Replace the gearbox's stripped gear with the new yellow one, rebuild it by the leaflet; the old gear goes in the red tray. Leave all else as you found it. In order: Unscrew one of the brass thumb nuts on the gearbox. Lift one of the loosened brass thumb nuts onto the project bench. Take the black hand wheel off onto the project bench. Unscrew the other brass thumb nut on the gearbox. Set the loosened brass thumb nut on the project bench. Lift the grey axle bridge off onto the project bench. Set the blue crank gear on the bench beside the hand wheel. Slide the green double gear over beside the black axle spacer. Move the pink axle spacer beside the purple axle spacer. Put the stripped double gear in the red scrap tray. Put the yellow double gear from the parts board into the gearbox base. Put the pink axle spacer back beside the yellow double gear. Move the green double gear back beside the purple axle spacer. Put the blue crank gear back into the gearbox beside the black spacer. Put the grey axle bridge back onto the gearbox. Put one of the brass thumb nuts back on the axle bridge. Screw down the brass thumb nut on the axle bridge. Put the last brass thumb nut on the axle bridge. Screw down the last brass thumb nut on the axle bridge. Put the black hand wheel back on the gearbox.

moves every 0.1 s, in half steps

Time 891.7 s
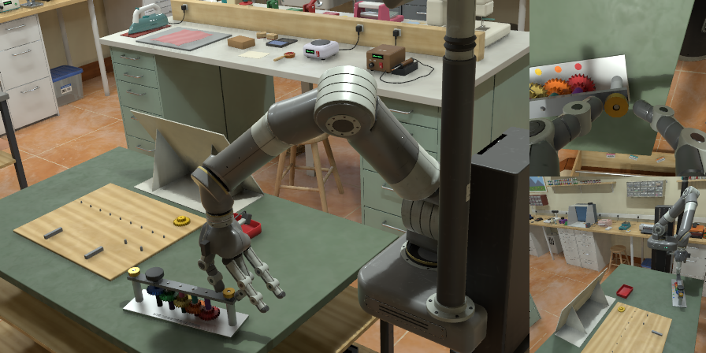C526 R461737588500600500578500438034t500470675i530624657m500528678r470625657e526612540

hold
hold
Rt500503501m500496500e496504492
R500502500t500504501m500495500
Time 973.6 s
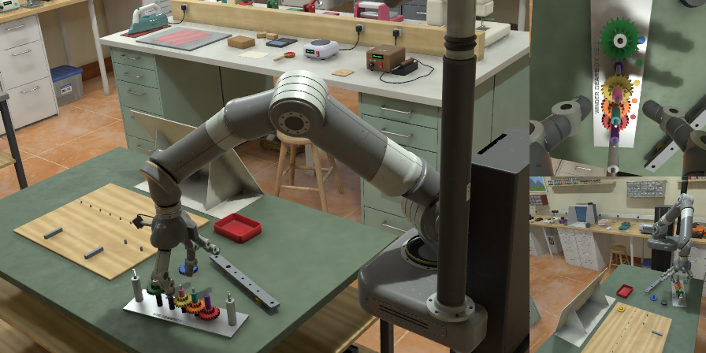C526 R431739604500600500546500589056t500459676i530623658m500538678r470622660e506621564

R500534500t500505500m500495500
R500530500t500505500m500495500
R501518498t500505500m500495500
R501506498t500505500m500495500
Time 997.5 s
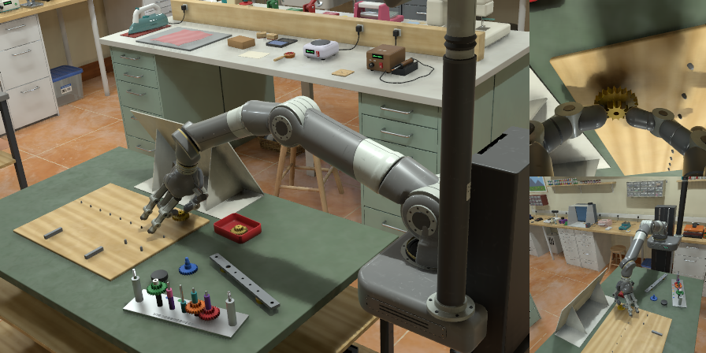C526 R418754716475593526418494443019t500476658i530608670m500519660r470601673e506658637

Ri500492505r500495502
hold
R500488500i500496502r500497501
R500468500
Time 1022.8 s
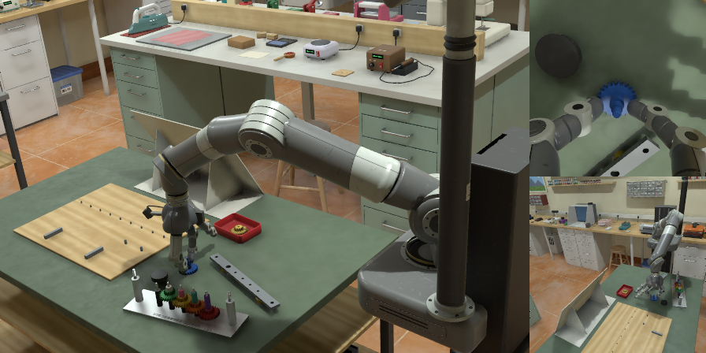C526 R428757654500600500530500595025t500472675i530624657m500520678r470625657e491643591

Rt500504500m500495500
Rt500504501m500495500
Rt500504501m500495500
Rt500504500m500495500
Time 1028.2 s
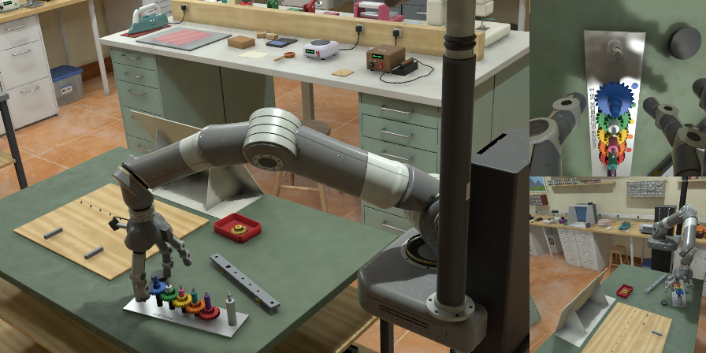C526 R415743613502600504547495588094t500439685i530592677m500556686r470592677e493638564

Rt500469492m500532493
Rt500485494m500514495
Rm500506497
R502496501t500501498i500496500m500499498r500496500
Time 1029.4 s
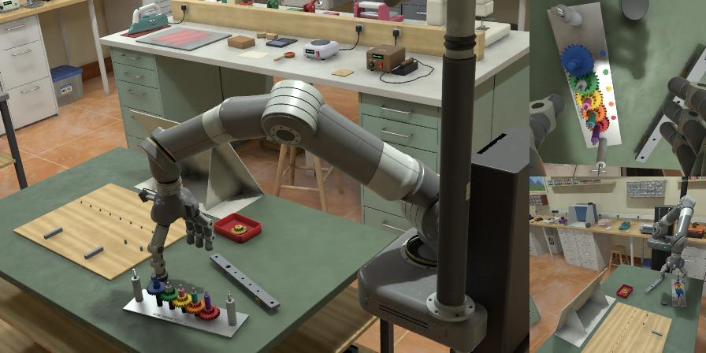C526 R434730620501600503563497578112t500427677i530562678m500562678r470564678e505623561

R597500532498528499500t500509499i500488500m500488500r500489500
R596500534498526499500t500509499i500488500m500488500r500488500
R592510533500526500500t500510500i500488500m500488500r500488500
R583524529500524500500t500510500i500488500m500488500r500488500
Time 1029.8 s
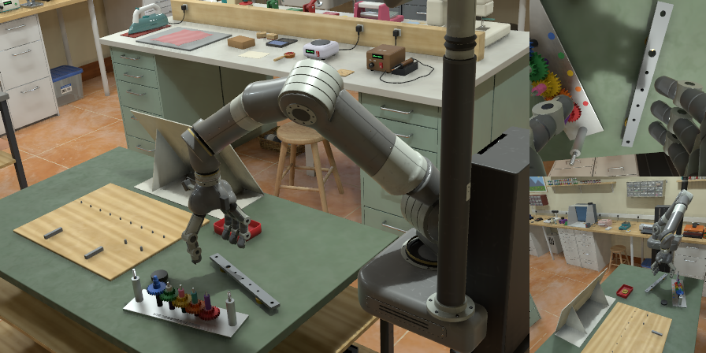C526 R455731627500600501578499563087t500437676i530547678m500547678r470549678e513615562

R561538519498518499500t500511500i500489500m500489500r500488500
R540550514498512499500t500511500i500495500m500495500r500495500
R523558508t500511500i500496500m500496500r500495500
R513558505500502500500t500512500r500496500
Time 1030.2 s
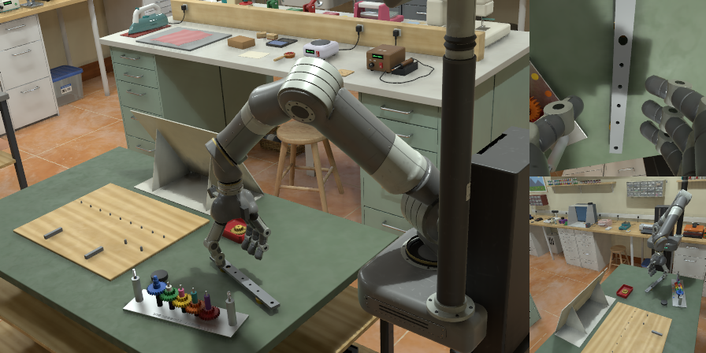C526 R465742630500600500584500555065t500450676i530538678m500539678r470540678e512616565

R506550502t500512500
R502540501t500507499i500495499m500495499r500495499
R500522500t500503500i500499500m500499500r500499500
Rt500506499i500497500m500497500r500497500
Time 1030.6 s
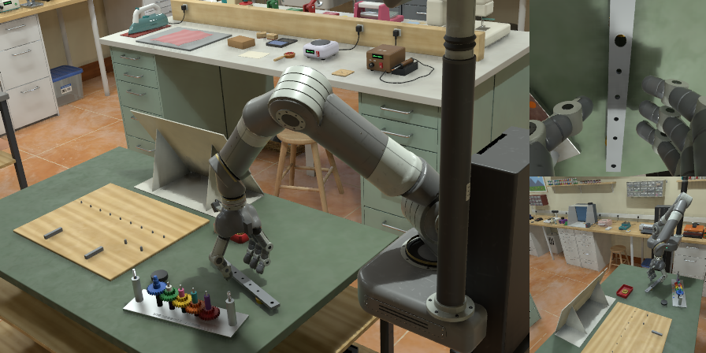C526 R466750631500600500584500554052t500460676i530535678m500535678r470535678e508619566

Rt500502500i500502500m500502500r500501500
hold
R500502500t500503500i500496500m500496500r500496500
R500514500t500504500
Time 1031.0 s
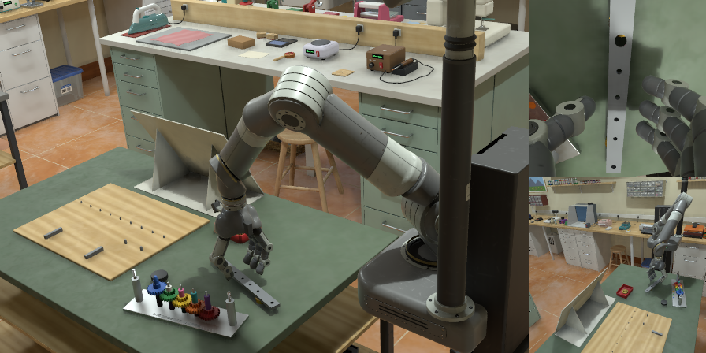C526 R466751631500600500584500554047t500463676i530534678m500534678r470533678e508619566

R502528501t500504500r500495500
R501534503t500504500i500495500m500495500r500495500
R500530500t500504500i500495500m500495500r500495500
R500516500t500504500i500495500r500495500
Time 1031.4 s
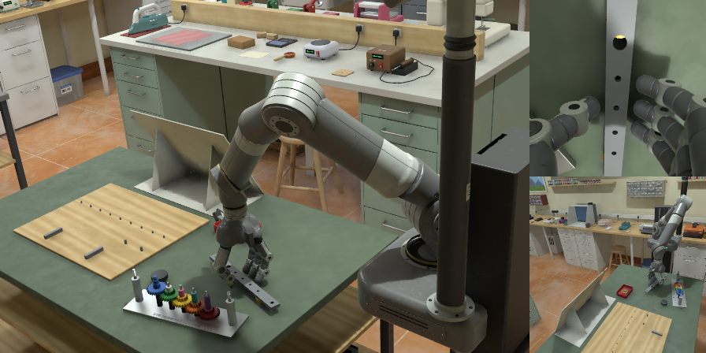C526 R466758631500600500584500554037t500468676i530528678m500528678r470527678e504622568

R500504500t500504500i500495500m500495500r500495500
Rt500504500i500495500m500496500r500495500
Rt500504500i500495500m500496500r500495500
Rt500504500i500495500m500496500r500495500
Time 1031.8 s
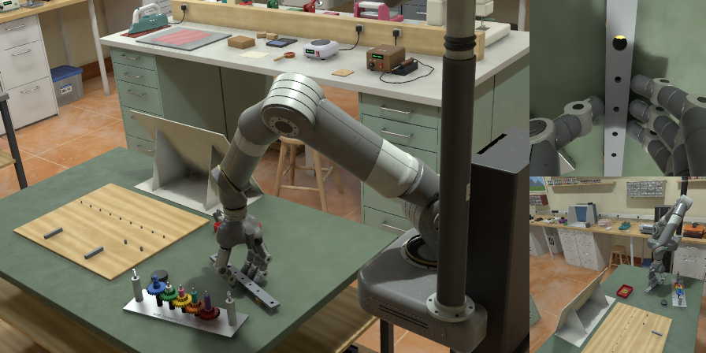C526 R466758631500600500584500554028t500472675i530522678m500523678r470522678e504623568

Rt500504500i500495500m500496500r500495500
Rt500504500i500495500m500496500r500495500
Rt500499500i500501500m500496500r500500499
Ri500501500m500495500r500501500
Rt500505499i500497499m500499500r500496499
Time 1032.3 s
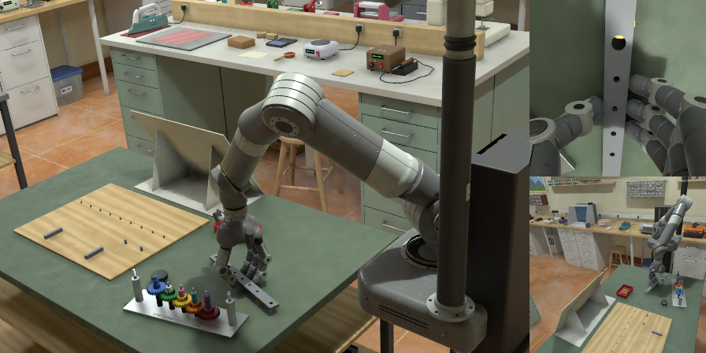C526 R466758631500600500584500554023t500472676i530520678m500519678r470520678e504623568

Rt500513496i500492498m500496498r500492498
R500498500t500520493i500489496m500493496r500489496
R500484500t500520492m500491496
R500466500t500519493i500490496r500489496
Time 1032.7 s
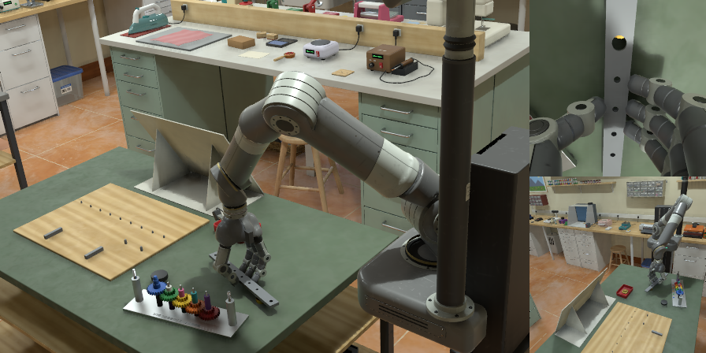C526 R466755631500600500584500555020t500475675i530519678m500519677r470518678e505622568

R501450498
R498442499
R493440495500498500500
R491442495500496500500
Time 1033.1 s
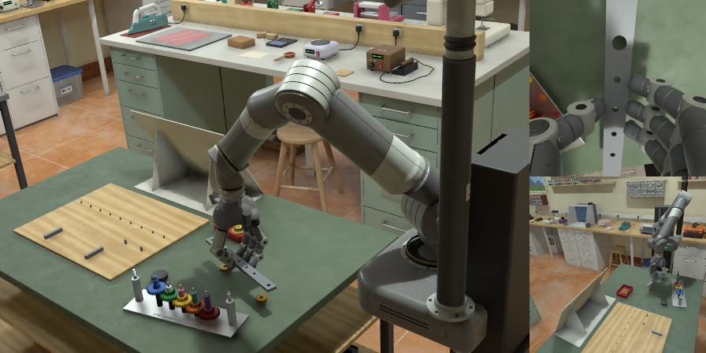C526 R465743630499600500583500555020t500475675i530519678m500519677r470518678e511616565

R487442489501492498500
R476444483501488498500e519488483
R456454469498482499500
R438468455498474499500
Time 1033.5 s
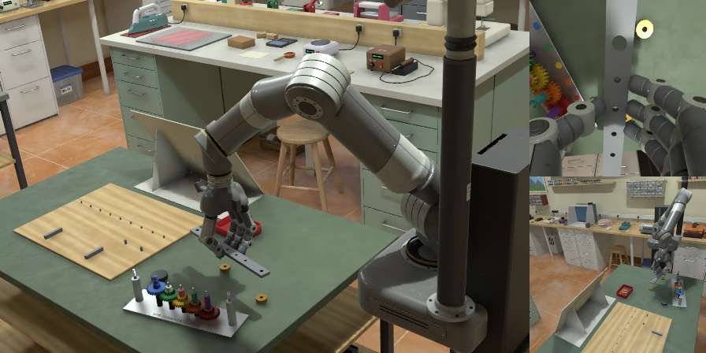C526 R458731625500600500576500565020t500475675i530519678m500519677r470518678e516613562

R429482449500470500500
R426494444500468500500
R425500444500468500500
R426502446500468500500
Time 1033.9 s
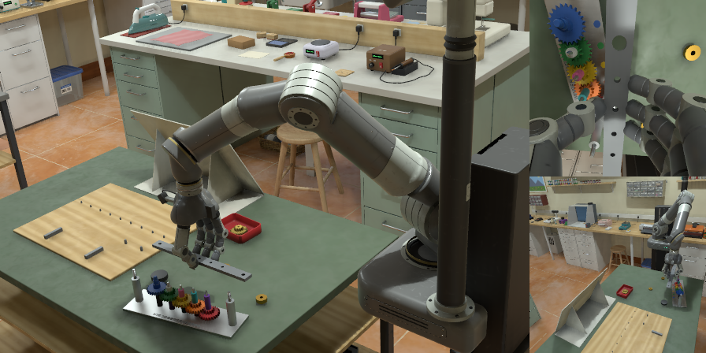C526 R441730613500600500558500581020t500475675i530519678m500519677r470518678e512616560

R436506452499474502500
R449510463499480502500
R468516476497486501500
R483522488497492501500
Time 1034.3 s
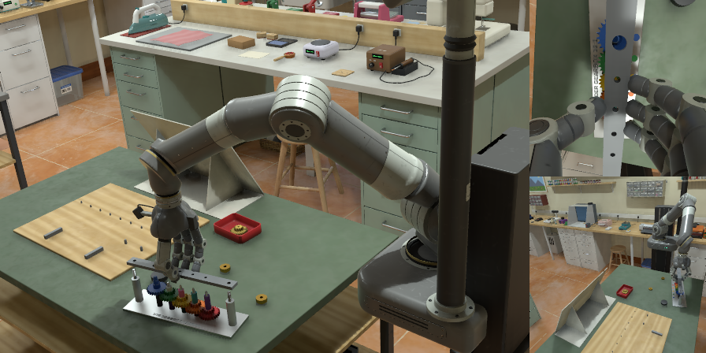C526 R431733605500600499546500589020t500475675i530519678m500519677r470518678e507621559

R494514498499496502500
R500504500
hold
hold
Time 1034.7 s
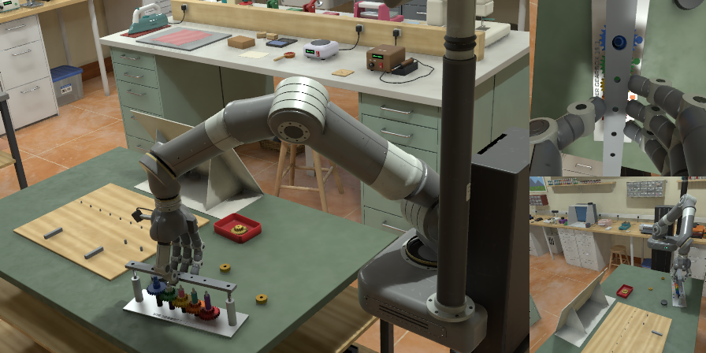C526 R431734605500600499545501589020t500475675i530519678m500519677r470518678e506622559

R501504498
R501508498503500499500
R500510500
R498510499503500499500
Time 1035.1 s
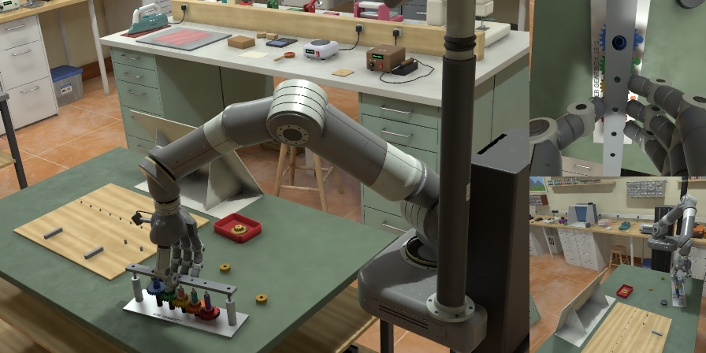C526 R431736605501600501545499589020t500475675i530519678m500519677r470518678e506623558

R500510500
R500508500
R502506501
hold
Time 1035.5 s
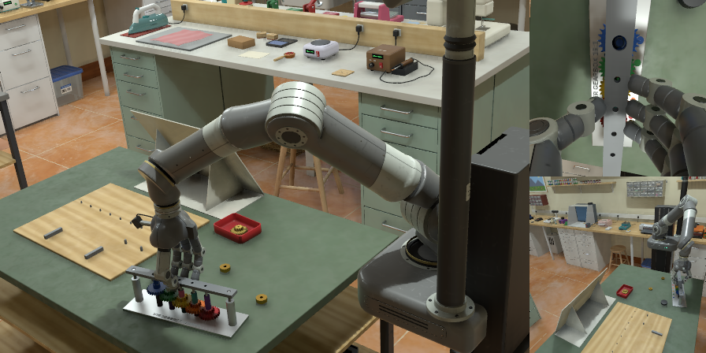C526 R431738605501600501545499589020t500475675i530519678m500519677r470518678e505624558

hold
R500498500
R500500500
R500508500
R500518500
R500522500
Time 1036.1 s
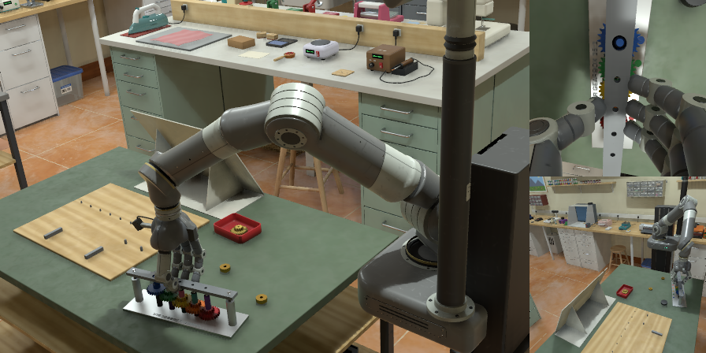C526 R431740605501600501545499589020t500475675i530519678m500519677r470518678e504625558

R499518502
R500510500
hold
hold
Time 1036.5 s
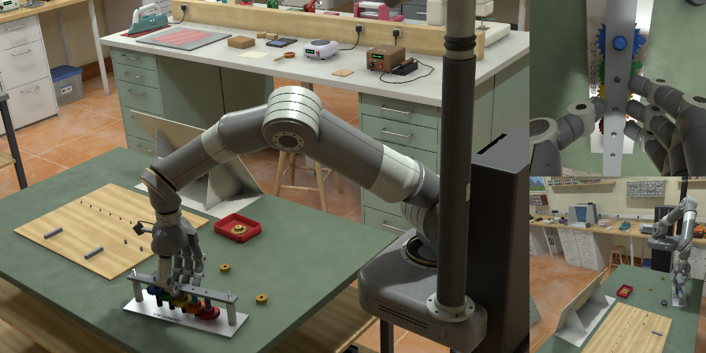C526 R431743605501600501545499589020t500475675i530519678m500519677r470518678e503626558

Rt500513496i500496499m500496499r500496499
Rt500499503i500518505m500514505r500517505
Rt500465509i500568501m500535507r500567502
Rt500442504i500595484m500553503r500595484
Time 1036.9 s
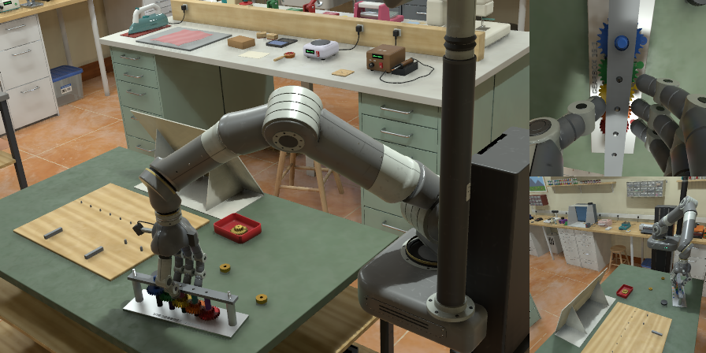C526 R431743604501600501545499589041t500469680i530542684m500533683r470541684e503626558

Rt500441498m500548499r500581475
Rt500459492i500542478m500534494
Rt500481494i500518486m500522495r500518486
Rt500489495i500509492m500512496
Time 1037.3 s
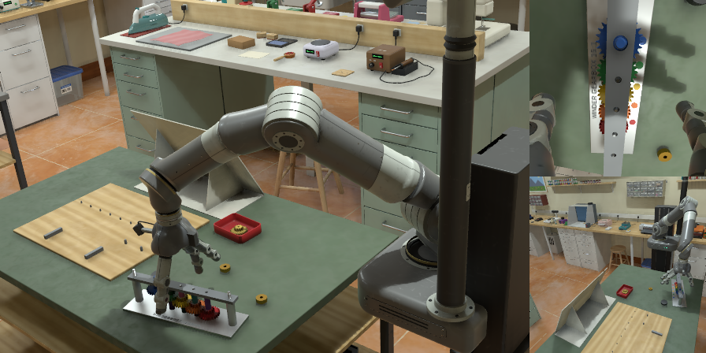C526 R431743605501600501545498589149t500412678i530620661m500584680r470621660e503626558

hold
R502488501t500506499m500492499
R502470501500496500500t500511500m500489500
R510456501500478500500t500511500m500489500
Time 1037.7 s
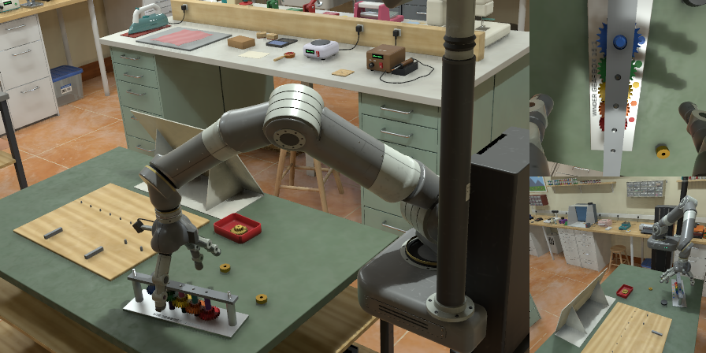C526 R431740605501600501544499590143t500415677i530624657m500581679r470625657e505624558

R524450504500446500500t500510499m500489499e533460514
R534458506500424500500t500508499m500489499
R537474504500414500500t500507500m500489500
R538486507499412497500t500506500m500488500
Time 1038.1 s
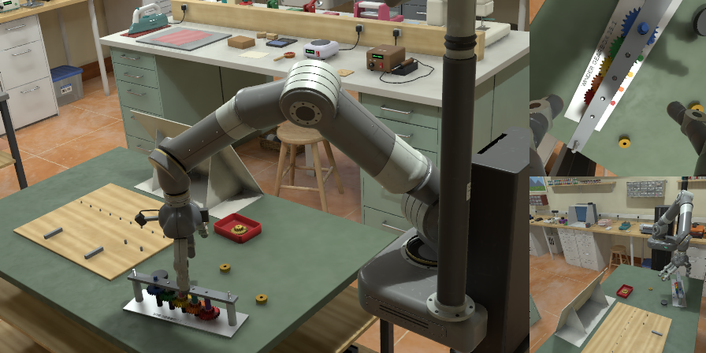C526 R437731605499600502493498600119t500425676i530624657m500568678r470625657e513614563

R540492508499410497500t500507500m500487500
R538496505500410500500t500508500m500488500
R538498505500410500500t500509499m500488500
R538500505499410497500t500509499m500488500
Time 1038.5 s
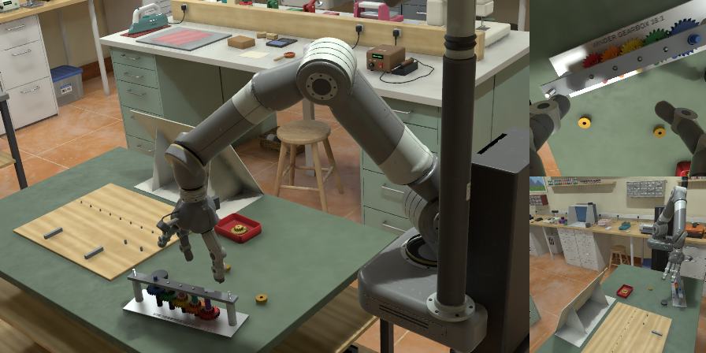C526 R446730607499600501430498571096t500433676i530624657m500553678r470625657e522607571

R538500507499412497500t500509500m500488500
R538500505501412498500t500510500m500488500
R540500506501410498500t500510500m500495500e529484519
R538500505499410497500t500510500m500495500e528486516
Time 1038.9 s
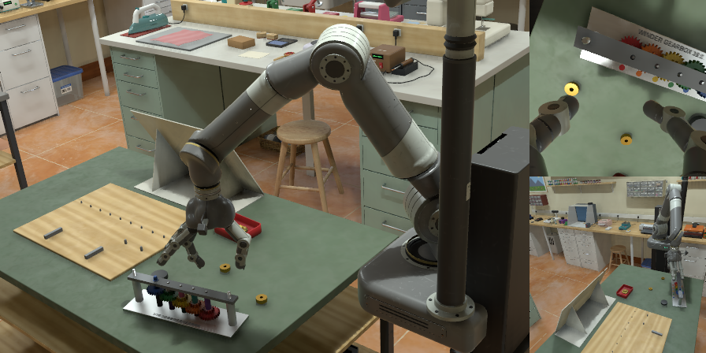C526 R454730608499600501400499509072t500444676i530624657m500540678r470625656e529603577

R538500505499410497500t500511500
R538500507500412500500t500512500
R538498507500412500500t500502500
R538500505501410498500t500507499i500497503m500487497r500497503
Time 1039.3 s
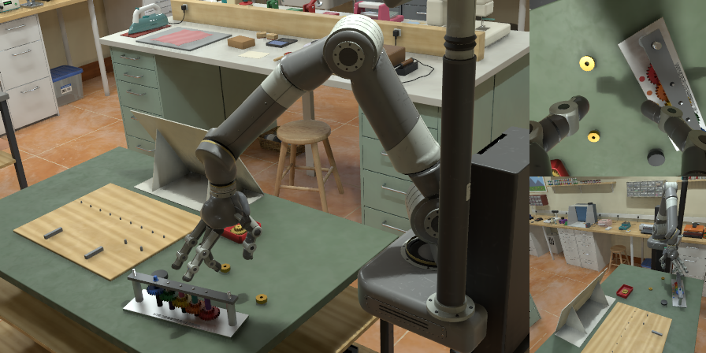C526 R463730609499600500418499443059t500455676i530624657m500537678r470625656e536600581

R538504505501410498500t500503500i500501500m500499500r500500501
R538510505500410500500t500505500m500503500
R538518505500410500500t500504500i500501499m500506501
R536532506501416498500r500501499
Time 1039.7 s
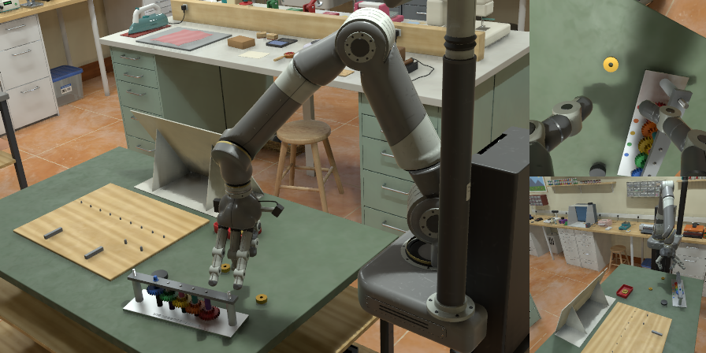C526 R472732610499600500474500403053t500459676i530625657m500536678r470623658e541598584

R532548505501426498500
R524558504498442499500
R516562503500464500500e466516513
R510558501500480500500e463518508
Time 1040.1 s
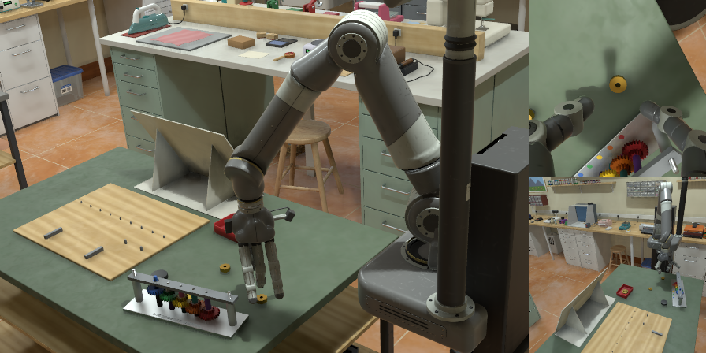C526 R477744612500600500519500402052t500461676i530625657m500536678r470624658e537600588

R505548498e467516510
R502532501
hold
R500502500
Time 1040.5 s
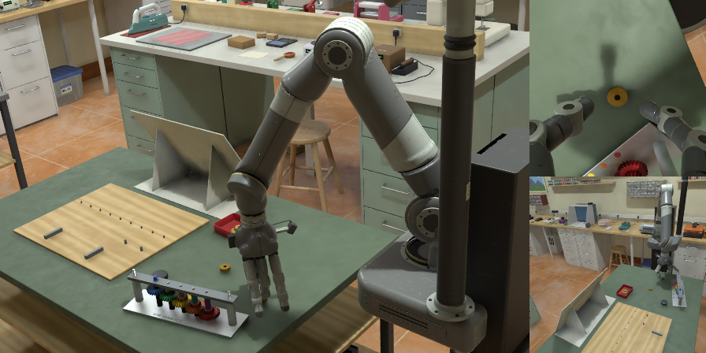C526 R478752611500600500522500403052t500461676i530625657m500536678r470624658e531603590

hold
hold
R500514500t500504500m500496500r500501499
R500530500
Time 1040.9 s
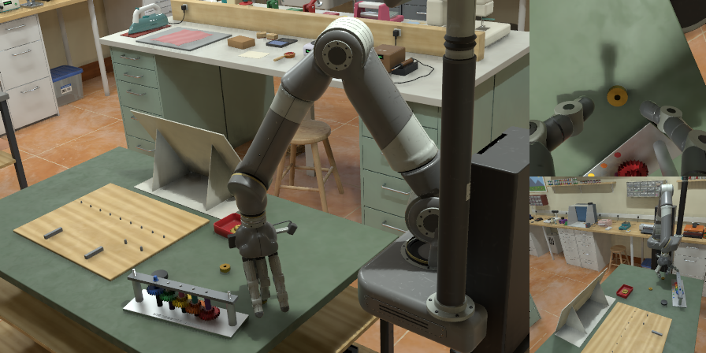C526 R478753611500600500522500402051t500461676i530625657m500536678r470624658e531603590

R500534500t500504500m500496500
R500530500502498501500t500504500m500496500
R500518500t500504500m500496500
Rt500504500m500496500
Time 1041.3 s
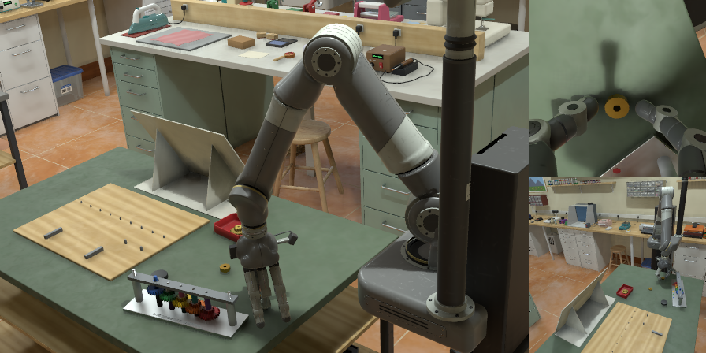C526 R478760611500600500523500403041t500466676i530625657m500530678r470623659e526606592

Rt500504500m500496500
Rt500504500m500496500
Rt500504500m500496500
Rt500504500m500496500
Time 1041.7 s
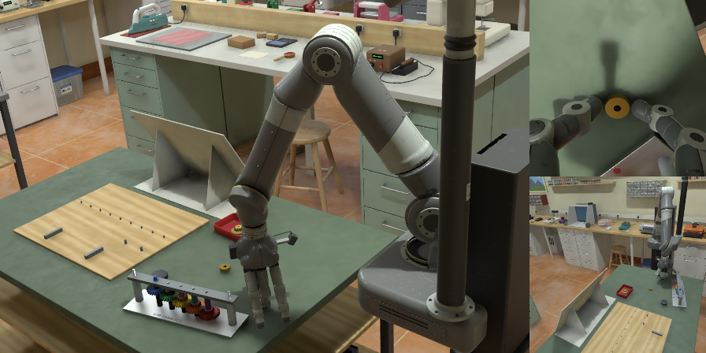C526 R477759611500600500523500403032t500470676i530625657m500526678r470623659e526606592

Rt500504500m500496500
Rt500504500m500496500
Rt500504500m500496500
Rt500501500m500501500
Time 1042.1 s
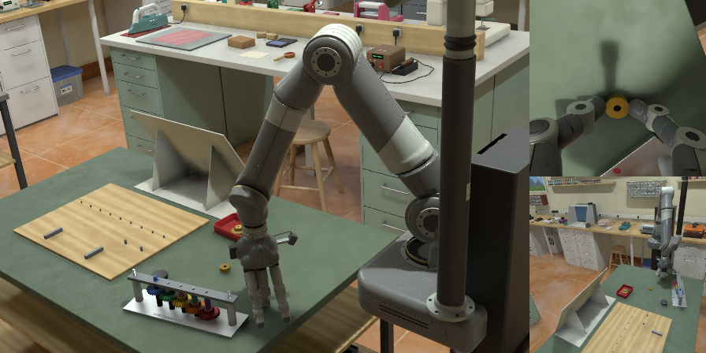C526 R477759611500600500523500403024t500474676i530625657m500522678r470623659e526606592

Rt500504499i500498502m500493498r500501499
Rt500509497i500493506m500485495r500497502
R500498500t500513495i500493506m500478491r500493506
R500482500t500513495i500492506m500481492r500492506
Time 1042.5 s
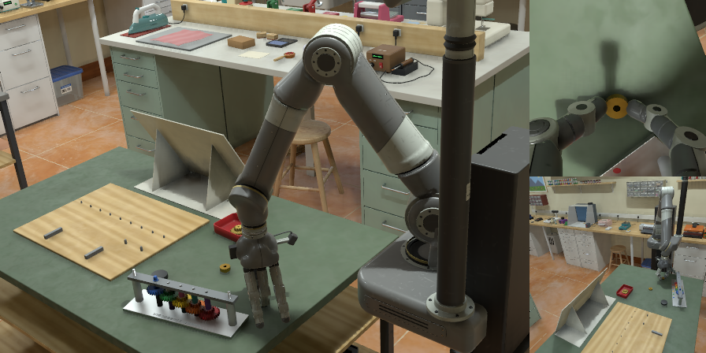C526 R477759611500600500523500403021t500476675i530618662m500520677r470616665e526606592

R501462498t500514495i500492506m500480492r500494505
R501442498i500492506r500495504
R498426495498496499500i500492505r500493504
R494420492498490499500i500492505r500496502
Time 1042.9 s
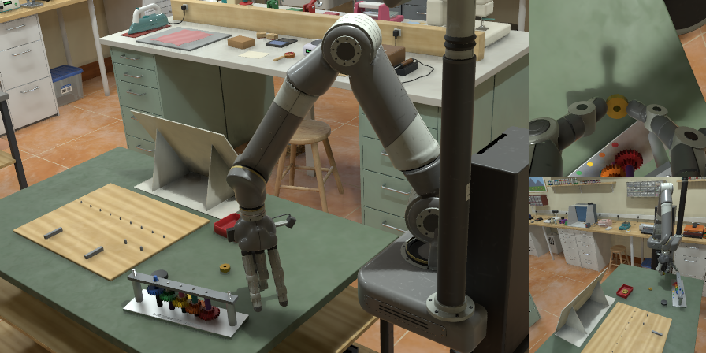C526 R477745610500600500525500403020t500476675i530608669m500520677r470606671e535601589

R490422486500486500500i500492505
R478426473500472500500i500492505
R467434456501458498500i500492504
R455458442501440498500
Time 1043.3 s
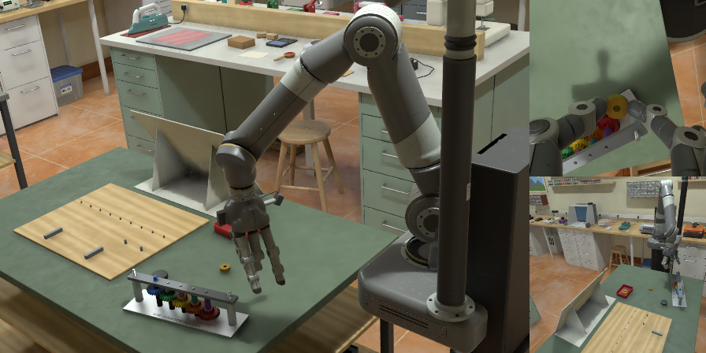C526 R472730603499600501549501413020t500476675i530599675m500520677r470602674e545597585

R448484431501428498500
R451500436498434499500i500497501
R461508448498448499500
R476516466500464500500
